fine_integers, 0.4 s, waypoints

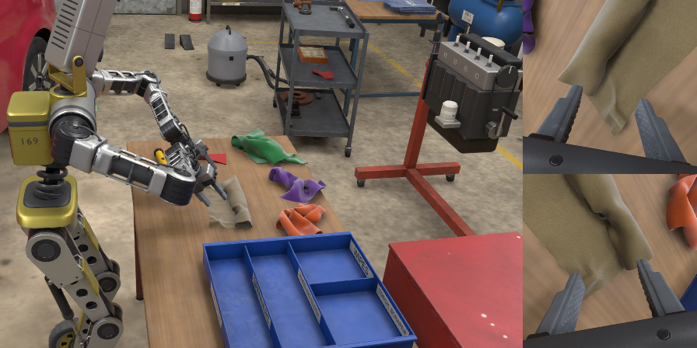R 470 -62 89, 59 -2 -80, 75 -36 56, 55. L 469 114 87, 60 1 -80, -75 -35 -56, 56. Base. Camera 149 -1706 1130, 24 84 -49, 97 -23 7
46961,-6178,8855,22090,15128,7148,5538,46927,11391,8743,-22018,15234,-7152,5602,0,0,0

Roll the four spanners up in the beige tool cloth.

46707,-6973,8798,25819,11413,5443,5238,46747,12418,8694,-25794,11449,-5393,5203,11,1,0
